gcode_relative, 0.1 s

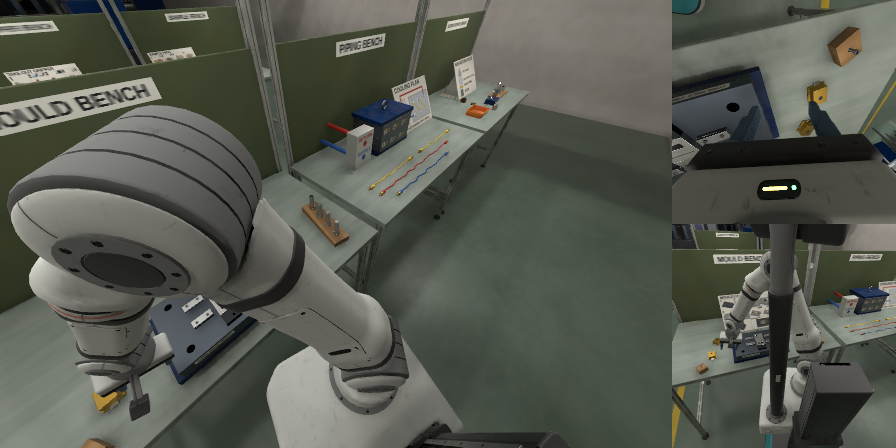R 287 436 122, 18 33 -93, -25 93 28, 70. Base. Head -29 47. Camera -6 111 714, 60 -33 -73, -48 -88 0

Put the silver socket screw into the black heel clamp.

G91 G1 X-9.2 Y20.9 Z-2.2 A-1.3 B1.2 C-0.5 S69.6
